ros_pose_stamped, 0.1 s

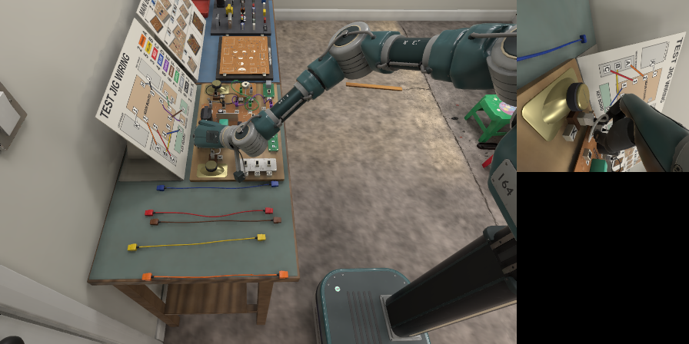R 611 -426 824, 15 -69 -70, 99 6 16, 1, tips 16 34 124, 16 56 126, 6 45 62, -11 43 56, -22 42 51. Base. Camera 478 207 1550, -3 -57 -82, -100 3 1
pose: {position: {x: 0.6111, y: -0.4258, z: 0.8238}, orientation: {x: 0.655, y: 0.650, z: -0.206, w: 0.325}}
gripper: {position: 0.0013}
thumb: {thumb_x: 0.0162, thumb_y: 0.0343, thumb_z: 0.1242}
index: {index_x: 0.0159, index_y: 0.0562, index_z: 0.1264}
middle: {middle_x: 0.0062, middle_y: 0.0451, middle_z: 0.0624}
ring: {ring_x: -0.0105, ring_y: 0.0431, ring_z: 0.0561}
little: {little_x: -0.0219, little_y: 0.0416, little_z: 0.0512}
base: {forward: 0.0000, left: 0.0000, turn_left: 0.000}

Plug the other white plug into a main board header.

pose: {position: {x: 0.6111, y: -0.4261, z: 0.8238}, orientation: {x: 0.656, y: 0.650, z: -0.206, w: 0.325}}
gripper: {position: 0.0034}
thumb: {thumb_x: 0.0172, thumb_y: 0.0323, thumb_z: 0.1232}
index: {index_x: 0.0159, index_y: 0.0582, index_z: 0.1254}
middle: {middle_x: 0.0061, middle_y: 0.0451, middle_z: 0.0631}
ring: {ring_x: -0.0107, ring_y: 0.0434, ring_z: 0.0560}
little: {little_x: -0.0213, little_y: 0.0408, little_z: 0.0514}
